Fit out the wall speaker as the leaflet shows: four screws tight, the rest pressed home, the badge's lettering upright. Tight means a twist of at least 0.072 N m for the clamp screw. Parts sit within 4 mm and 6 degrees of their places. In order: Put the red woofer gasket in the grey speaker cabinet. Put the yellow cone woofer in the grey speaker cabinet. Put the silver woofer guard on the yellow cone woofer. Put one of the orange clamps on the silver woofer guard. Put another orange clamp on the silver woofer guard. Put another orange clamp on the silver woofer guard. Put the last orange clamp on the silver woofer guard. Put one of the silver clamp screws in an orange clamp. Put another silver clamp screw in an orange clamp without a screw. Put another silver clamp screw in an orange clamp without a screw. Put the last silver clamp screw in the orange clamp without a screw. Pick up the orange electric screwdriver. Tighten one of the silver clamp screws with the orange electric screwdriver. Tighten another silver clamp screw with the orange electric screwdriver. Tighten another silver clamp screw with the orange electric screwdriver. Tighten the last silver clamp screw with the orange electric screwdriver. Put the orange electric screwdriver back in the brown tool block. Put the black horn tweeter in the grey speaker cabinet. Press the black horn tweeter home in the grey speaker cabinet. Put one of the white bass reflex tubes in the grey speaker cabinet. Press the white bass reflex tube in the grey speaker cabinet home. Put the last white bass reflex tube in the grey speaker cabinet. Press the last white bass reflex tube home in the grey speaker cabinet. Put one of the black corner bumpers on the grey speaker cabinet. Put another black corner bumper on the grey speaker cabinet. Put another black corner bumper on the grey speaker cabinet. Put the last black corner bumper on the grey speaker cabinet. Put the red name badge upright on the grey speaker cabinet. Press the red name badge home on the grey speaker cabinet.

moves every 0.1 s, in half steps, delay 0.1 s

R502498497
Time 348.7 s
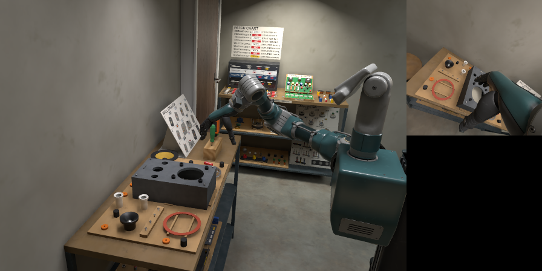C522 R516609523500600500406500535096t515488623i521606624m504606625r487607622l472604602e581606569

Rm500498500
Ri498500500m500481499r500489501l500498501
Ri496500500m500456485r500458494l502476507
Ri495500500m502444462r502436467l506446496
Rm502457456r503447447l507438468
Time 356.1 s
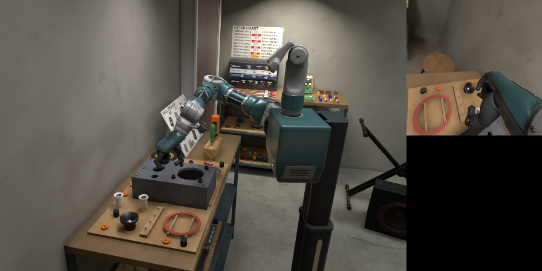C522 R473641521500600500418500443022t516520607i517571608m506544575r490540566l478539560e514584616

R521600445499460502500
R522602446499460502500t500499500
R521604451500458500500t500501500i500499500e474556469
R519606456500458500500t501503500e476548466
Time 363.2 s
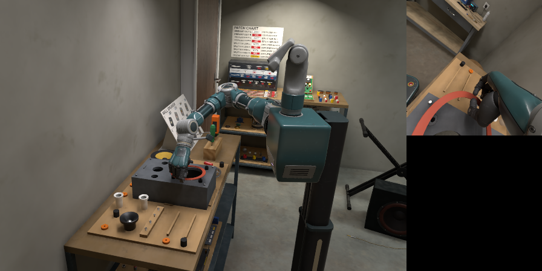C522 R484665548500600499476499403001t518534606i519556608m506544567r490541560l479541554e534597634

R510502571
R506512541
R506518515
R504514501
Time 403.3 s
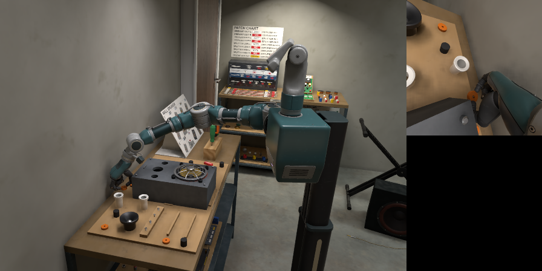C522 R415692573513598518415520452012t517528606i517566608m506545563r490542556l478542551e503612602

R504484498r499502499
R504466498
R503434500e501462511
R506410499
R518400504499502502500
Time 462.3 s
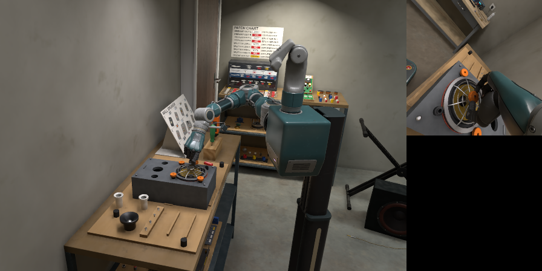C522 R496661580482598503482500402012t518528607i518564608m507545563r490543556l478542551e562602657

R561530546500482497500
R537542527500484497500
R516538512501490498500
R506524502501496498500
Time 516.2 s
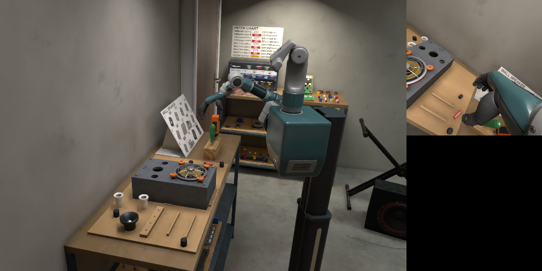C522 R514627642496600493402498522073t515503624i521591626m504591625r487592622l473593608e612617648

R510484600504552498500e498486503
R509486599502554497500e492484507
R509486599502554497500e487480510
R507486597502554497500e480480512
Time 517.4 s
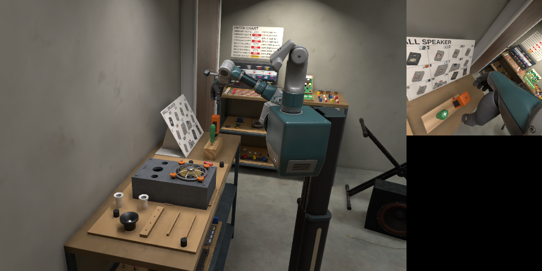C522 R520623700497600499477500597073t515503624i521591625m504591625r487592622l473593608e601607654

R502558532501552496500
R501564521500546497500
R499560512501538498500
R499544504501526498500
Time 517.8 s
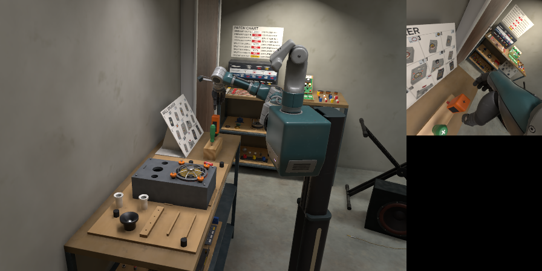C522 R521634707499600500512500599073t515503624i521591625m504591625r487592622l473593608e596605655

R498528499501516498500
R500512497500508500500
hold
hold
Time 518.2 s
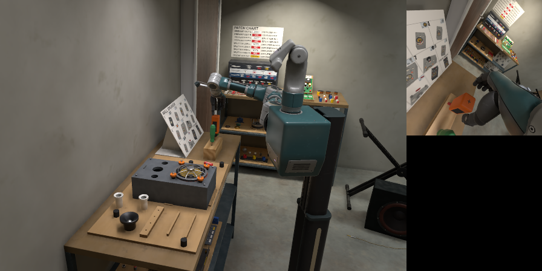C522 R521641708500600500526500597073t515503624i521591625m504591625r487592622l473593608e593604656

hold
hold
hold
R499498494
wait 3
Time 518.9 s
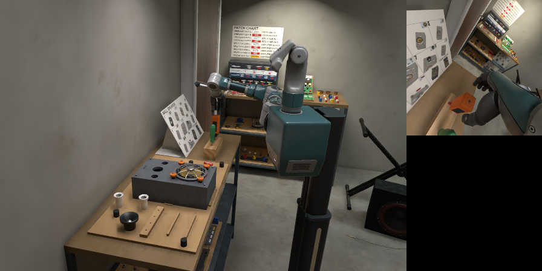C522 R520641708500600500526500597073t515503624i521591625m504591625r487592622l473593608e593604656

R501510498
R501524498
R501544498
R501554498e504508498
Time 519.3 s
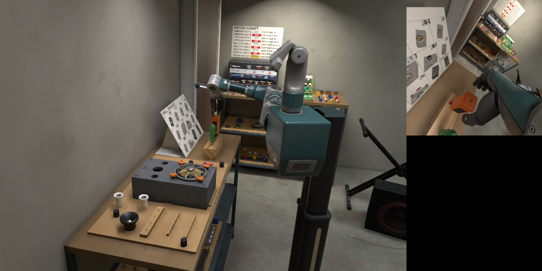C522 R520644708500600500526500597073t515503624i521591625m504591625r487592622l473593608e593604656

R502560497
R501554496t500503500i500495500m500497500r500498500l500498501
R501542496t500506500i500493500m500495500r500496500l500495501
R500526497m500495500r500496500
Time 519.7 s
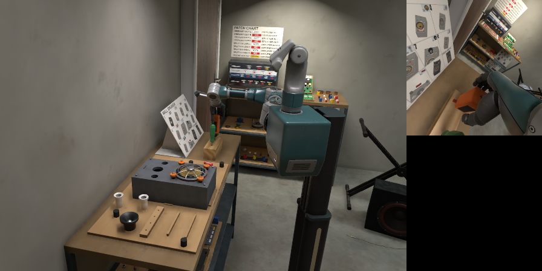C522 R520655708500600500526500597070t515504624i521589625m504590625r487591622l473592608e594605656

Rt500505500m500495500r500496500l500496501
Rt500507500i500496500m500498500r500496500l500498500
Rt500502500i500499500m500498500r500499500
Rt500504500i500494500m500495500r500495500l500495500
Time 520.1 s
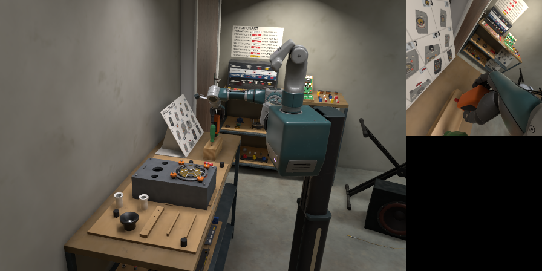C522 R520658708500600500526500597058t515511624i521583625m504585625r488586622l473586609e594605656

Rt500504500r500495500l500495500
Ri500495500m500495500l500495500
Rt500504500i500495500m500495500r500495500l500496500
Rt500504500i500495500m500495500r500495500l500496500
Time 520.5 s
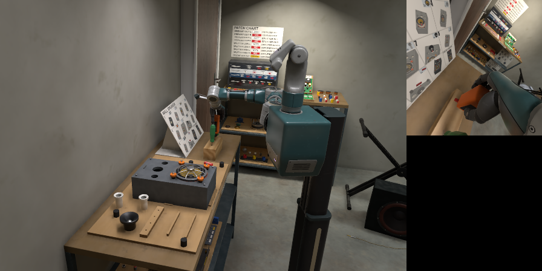C522 R520658708500600500526500597048t516515624i521578625m504579625r488581622l473581609e594605656

Rm500495500r500495500l500495500
Rt499504500i500496500m500495500r500495500l500495500
Rt499504500i500501500m500495500r500494500l500495500
Rt499500500m500495500r500494500l500495500
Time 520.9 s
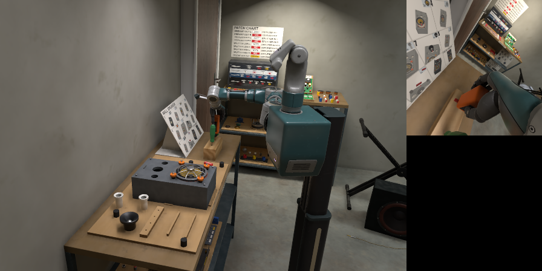C522 R520658708500600500526500597040t515518624i521573625m504574625r488575622l473575609e594605656

Rt501511498i500495499m500498499r500495500
Rt502524494i500487498m500495498r500496499
Rt503535489i499482496m500493497r500495499
Ri499484496m500492497r500494498
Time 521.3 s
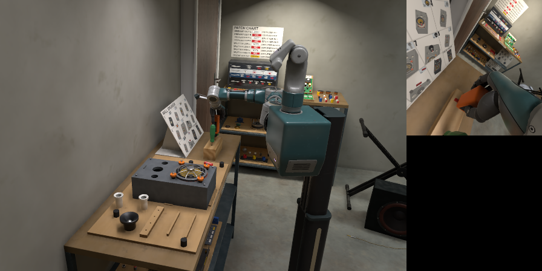C522 R520658708500600500526500597037t516520624i521572625m504573625r487572622l473571609e594605656

Rt502533489i499482495m500490497l500498500
hold
Rr501495499
R502492497
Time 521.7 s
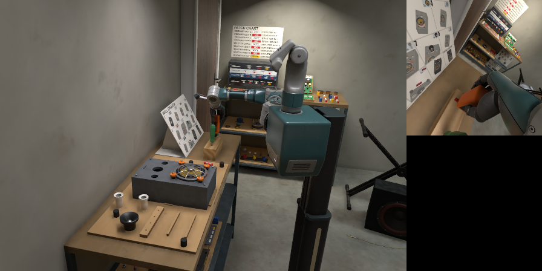C522 R520658708500600500526500597036t516521624i520573625m503572625r487571622l472569609e594605656

R501476496
R501456496
R502438497
R501426498
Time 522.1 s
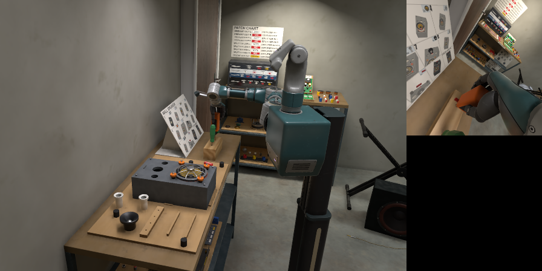C522 R520652708500600500526500597036t516521624i520573625m503572625r487571622l472569609e594605656

R500424500
R497434498t500533489m501490497
R500452497
R500472497e489506501
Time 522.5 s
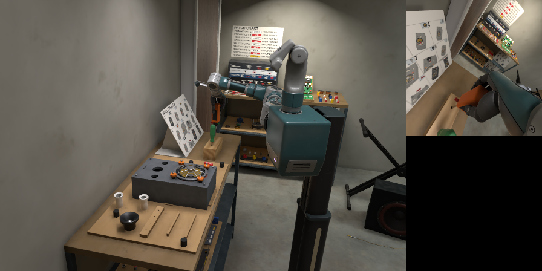C522 R520639708500600500526500597036t516521624i520573625m504572625r487571622l472569609e593604656

hold
hold
hold
R501496496
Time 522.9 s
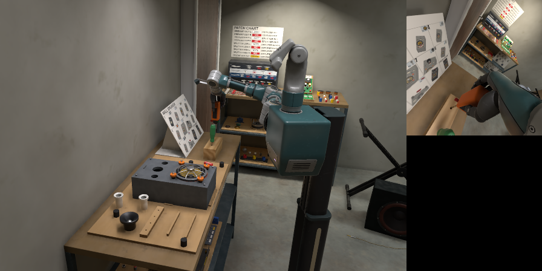C522 R520637708500600500526500597036t516521624i520573625m504572625r487571622l472569609e592605656

R501492496
R502482497500496500500
R502464497500492500500
R502436497500486500500
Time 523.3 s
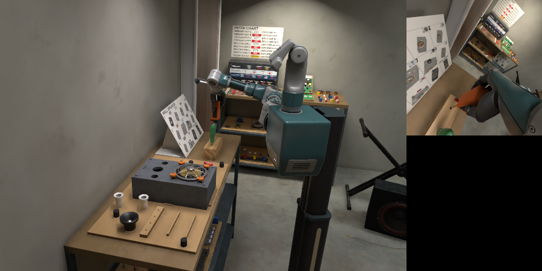C522 R520635708500600500524500597036t516521624i520573625m504572625r487571622l472569609e592605656

R499408494500482500500
R496390489500476500500t499533489
R493386479500472500500
R487398459500466500500
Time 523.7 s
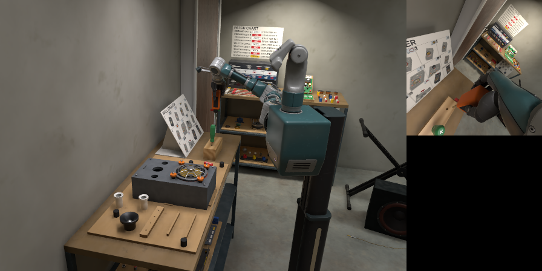C522 R520617707500600500510500599036t515521624i520573625m504572625r487571622l472569609e590603657

R478416437500464500500
R468446414501464498500e482504501
R464474397500468500500e484508500
R461498391500472500500
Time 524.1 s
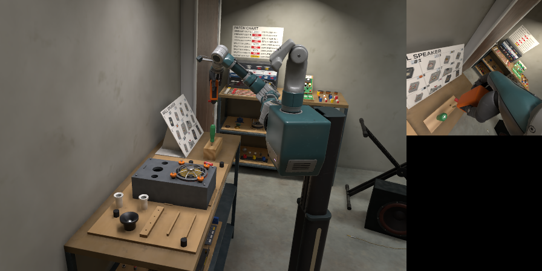C522 R515603694500600500486500599036t515522624i520573625m504573625r487572622l472569609e585602657

R463508389500474500500
R463514389500474500500
R464514387498474499500
R464512387497474500500
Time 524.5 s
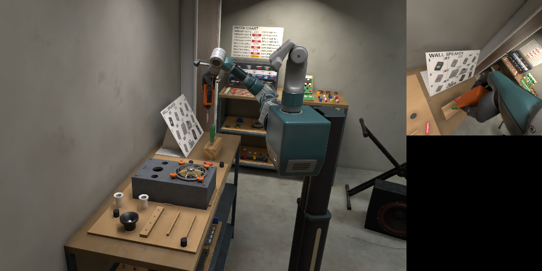C522 R507605672500600501468499595036t515522624i520572625m504573625r487572622l472569609e584603657

R464512387497474500500
R464512387499474502500
R462514386500474500500
R461514388498476499500
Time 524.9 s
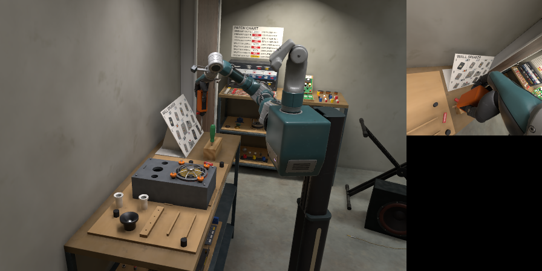C522 R499608650499600501451499587036t515522624i520572625m504573625r487572622l472569609e578601658

R461514388498476499500
R463512389498474499500
R464508390500474500500
R466510392499474502500
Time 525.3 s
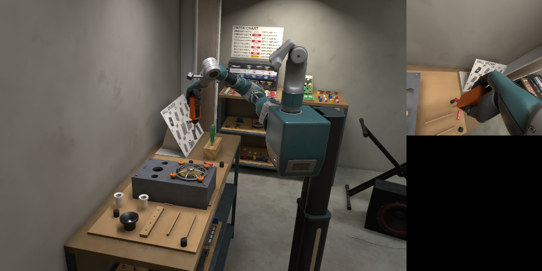C522 R491611628500600500437500577036t514522624i520572625m504573625r487572622l472569609e565599657

R466512392499474502500
R467514393500474500500e431484478
R466514394500476500500
R471510408500478500500
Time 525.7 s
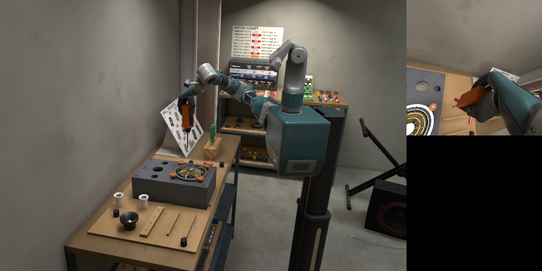C522 R483614607500600501424500565036t514522624i520572625m504573625r487572622l472569609e550596654

R475510425498482499500
R484510452499488502500
R493512474499492502500
R500506490
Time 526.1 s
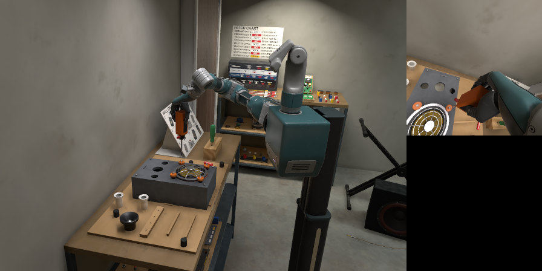C522 R478617594500600500417500556036t514522624i520572625m504573625r487572622l472569609e538594649

hold
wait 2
R502498497t502532489r501494498
hold
R504498498
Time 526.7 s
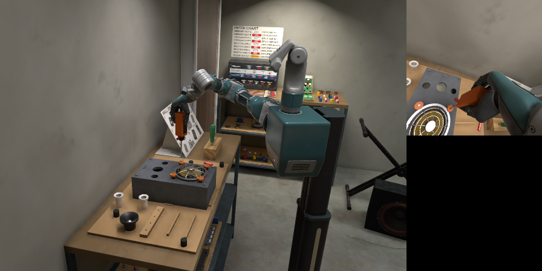C522 R478618594500600500417500555036t515522624i520572625m504573625r487572622l472569609e537595648

hold
hold
hold
R504504495
R503508492
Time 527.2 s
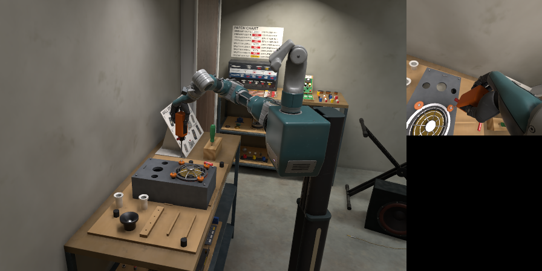C522 R478618594500600500417500555036t515521624i520572625m504572625r487572622l472569609e538595649

R503510492
R502508494
hold
hold
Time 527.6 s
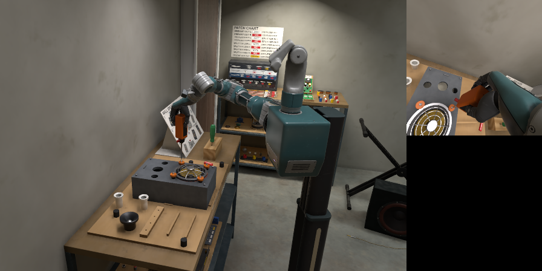C522 R478621593500600500417500555036t515521624i520572625m504572625r487572622l472569609e537596648

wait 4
R504496498
hold
hold
hold
R503496500
R503498502497500500500
R502498504496500499500
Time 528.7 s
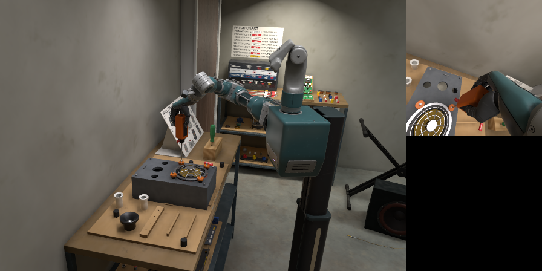C522 R478620593500600500417500555036t515521624i520572625m504572625r487572622l472569609e538596649

R503498502
R503498500
hold
hold
hold
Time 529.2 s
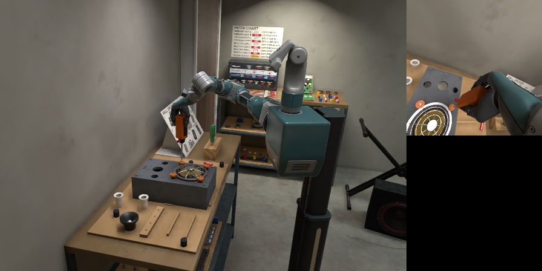C522 R478621594500600498417502555036t515521624i520572625m504572625r487572622l472569609e539596649

R501500498
R501502498
R501502498
hold
hold
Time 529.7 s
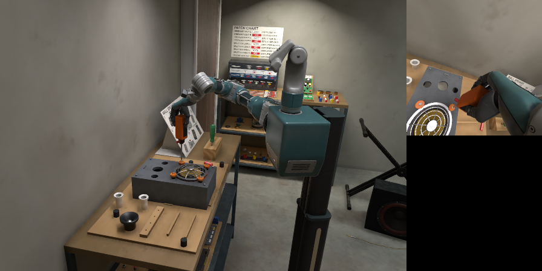C522 R478622594500600498417502555036t515521624i520572625m504572625r487572622l472569609e539596650

hold
R502500497
R502504497
R502508497
R504510498
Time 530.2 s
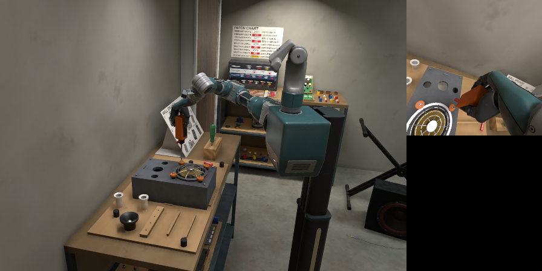C522 R478622594500600498417501555036t515521624i520572625m504572625r487571622l472569609e539596650

R504510498
Ri500481495r501496499
R502510497498500499500
hold
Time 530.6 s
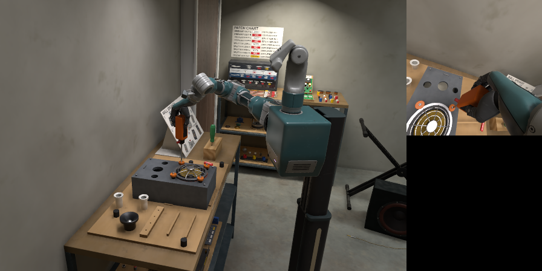C522 R478622594500600498417501555036t515521624i521572625m504572625r487572621l472569609e540597650

hold
R504510498
hold
hold
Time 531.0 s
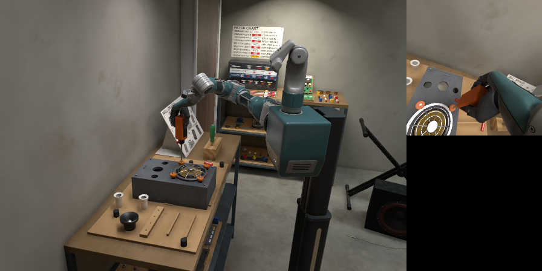C522 R478622594500600497417501555036t515521624i521572625m504572625r488572621l472569609e540597650

R502510497
hold
R502510497
hold
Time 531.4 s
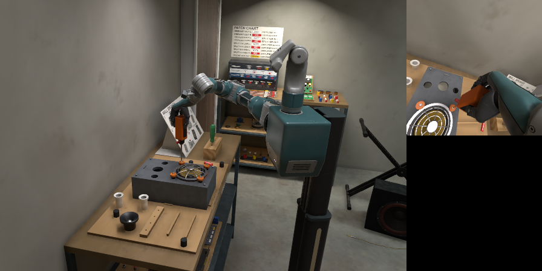C522 R478622594500600497417501555036t515521624i521572625m504572625r488572621l472569609e540597650

R504510498
hold
R504510498
hold
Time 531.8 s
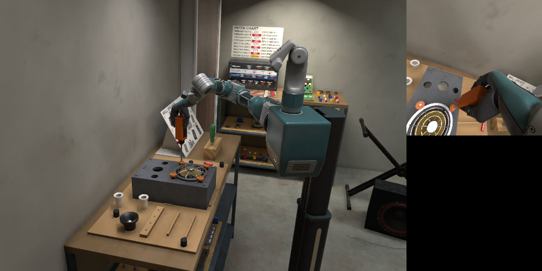C522 R478623594500600497417501555036t515521624i521572625m504572625r488572621l472569609e540597650

R502510497
hold
R504512495
hold
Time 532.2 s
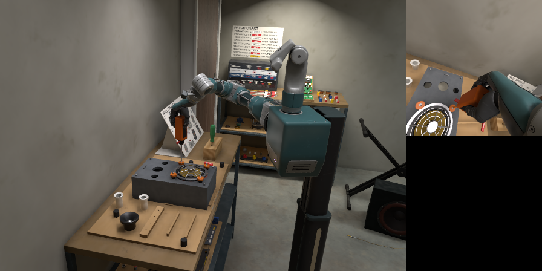C522 R477623594500600497417501555036t515521624i521572625m504572625r488572621l472569609e540597650

hold
R504510498
hold
R504510498t503533489m500490498
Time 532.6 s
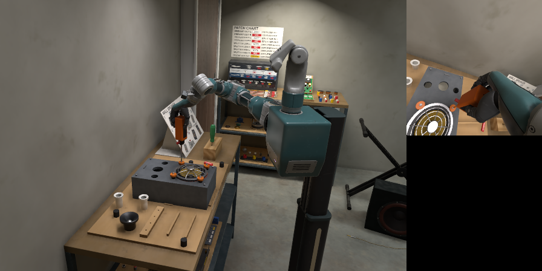C522 R478623594500600497417501555036t515521624i521572625m504572625r488572621l472569609e540597650

hold
hold
hold
hold
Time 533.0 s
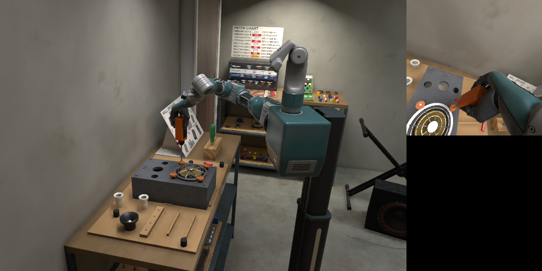C522 R478623594500600497417501555036t515521624i521572625m504572625r488572621l472569609e540597650

R505510497
hold
hold
R504510498
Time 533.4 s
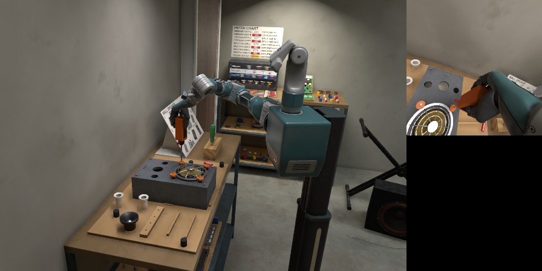C522 R478623594500600497416501555036t513521624i521572625m504573625r488573621l472569609e540597650

Rt508533490i499483496m500489497r500495499
hold
Rt515534489i499486496
Rt519535489r500494499
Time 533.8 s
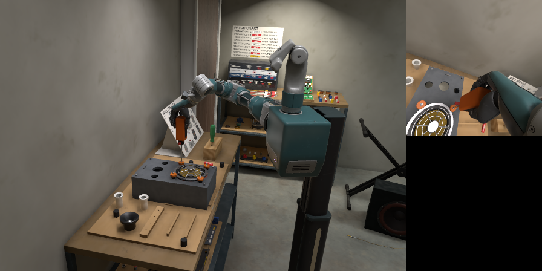C522 R477623593499600497416501554035t503520623i522568624m505573625r488576622l472569609e540597650

Rt523536489i499489497
Rt524536489
Rt525536488
hold
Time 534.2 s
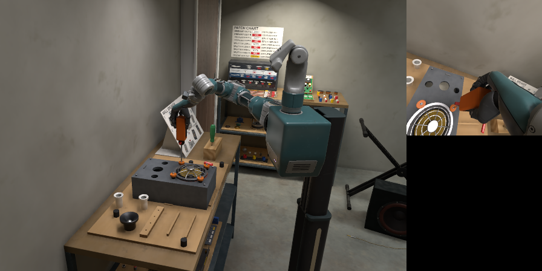C522 R478623593500600497415501553035t504520623i522568625m506573625r487576622l472569609e540597650

Rt526537488m498488497
hold
hold
R503502500
R503496500501504498500
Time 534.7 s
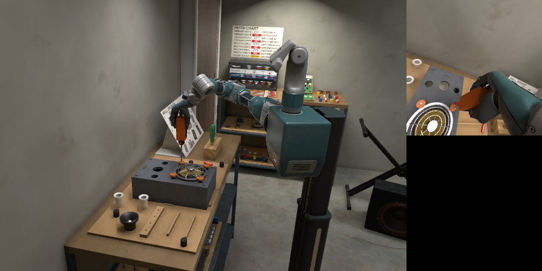C522 R478623594500600497415501553036t505520623i522568625m506574625r487575622l472569609e541597650

R504494498500490500500i498487496r499494499
R505494497500478500500
R505494497500470500500
R505494494500468500500
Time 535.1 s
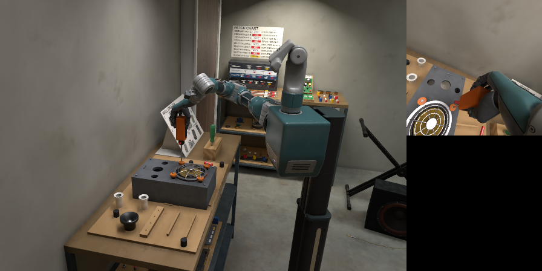C522 R478623594501600497410502544036t510521624i522570625m505574626r486574622l472569609e543598651

R505494494500466500500t519535487i498483495m498488496r501495499
R505494494500466500500
R505494497500466500500
R505492497499466502500t510533488i498479494r501498500
